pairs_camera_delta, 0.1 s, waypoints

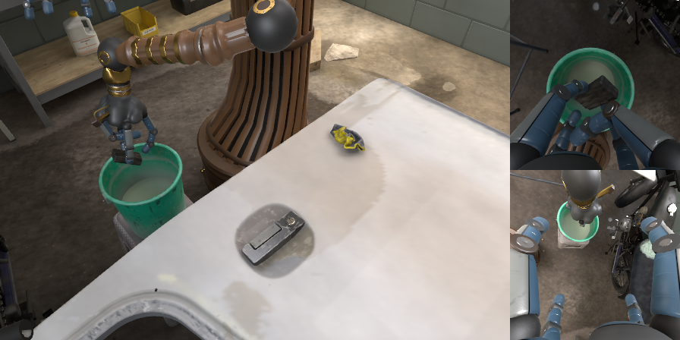R -487 -421 995, 7 94 34, -100 6 4, 195, tips 0 -110 179, 109 0 179, 0 109 179, -109 0 179. L -374 -56 1101, -9 83 56, -88 19 -42, 0, tips 0 -35 122, 30 0 186, 0 -52 179, -30 0 186. Camera 1599, -4 -66 -75

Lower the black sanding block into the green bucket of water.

R: position x=+0 y=+0 z=+0 rotation rx=-0.1 ry=+0.0 rz=+0.0 | L: position x=+2 y=+19 z=+19 rotation rx=+0.7 ry=+0.3 rz=+0.3 thumb thumb_x=+0 thumb_y=+1 thumb_z=-1 index index_x=-8 index_y=+0 index_z=-3 middle middle_x=+0 middle_y=-1 middle_z=+0 ring ring_x=+8 ring_y=+0 ring_z=-3
